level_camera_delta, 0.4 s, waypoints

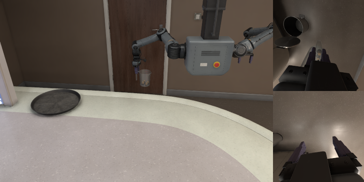R 1016 836 2083, 0 100 0, 100 0 -4, 94. L -8 966 2174, 3 100 -1, 46 0 89, 22. Base. Camera 1809, -1 48 88, 100 2 0

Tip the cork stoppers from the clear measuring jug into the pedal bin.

R500508500 L500507500500500500478 B500500500
